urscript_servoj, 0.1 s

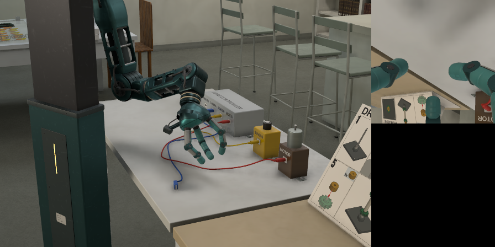R joints 86 6 106 -42 -90 -72, 30 -446 943, -2 -56 -83, 99 -15 8, 50, tips 0 -40 153, 25 15 153, -26 15 153. Torso joints 773. Base. Camera -1131 -1250 1538, 75 58 -34, 61 -79 0
servoj([1.4959, 0.1114, 1.8514, -0.7363, -1.5723, -1.2596])
rq_move(169)
set_thumb([0.000, -0.040, 0.153])
set_index([0.025, 0.015, 0.153])
set_middle([-0.026, 0.015, 0.153])
set_torso([0.773])
set_base([0.000, 0.000, 0.0000])

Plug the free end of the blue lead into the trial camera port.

servoj([1.4948, 0.0777, 1.8693, -0.7748, -1.6940, -0.9888])
rq_move(193)
set_thumb([0.000, -0.028, 0.153])
set_index([0.020, 0.012, 0.153])
set_middle([-0.021, 0.013, 0.153])
set_base([0.000, 0.000, 0.0002])
